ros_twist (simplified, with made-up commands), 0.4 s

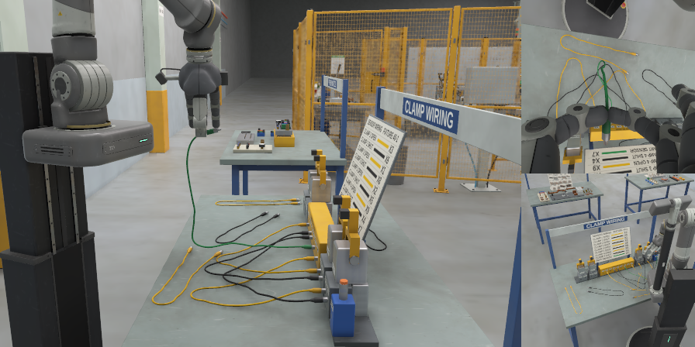R 352 80 1242, -9 17 -98, -42 88 20, 0, tips 0 -13 158, 30 95 176, 0 9 160, -30 95 176. Base. Camera 933 -948 1409, -37 90 -22, 92 38 0

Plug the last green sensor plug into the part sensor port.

twist: {linear: {x: 0.174, y: -0.165, z: -0.169}, angular: {x: 0.06, y: 0.05, z: -0.01}}
gripper: {position: 0.000}
thumb: {thumb_x: 0.000, thumb_y: 0.000, thumb_z: 0.000}
index: {index_x: 0.000, index_y: 0.000, index_z: 0.000}
middle: {middle_x: 0.000, middle_y: 0.000, middle_z: 0.000}
ring: {ring_x: 0.000, ring_y: 0.000, ring_z: 0.000}
cmd_vel: {linear: {x: 0.000, y: 0.000}, angular: {z: 0.000}}
